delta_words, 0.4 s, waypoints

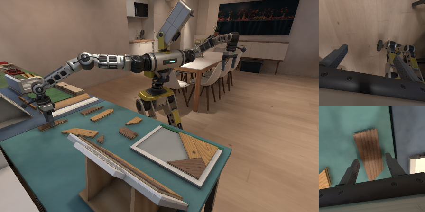R -647 499 829, 0 100 0, -77 0 63, 62. L 503 280 1213, 0 100 0, -82 0 -57, 110. Base. Camera 531, 0 44 90, 100 1 0

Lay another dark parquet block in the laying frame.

R down 9 tipaway 0
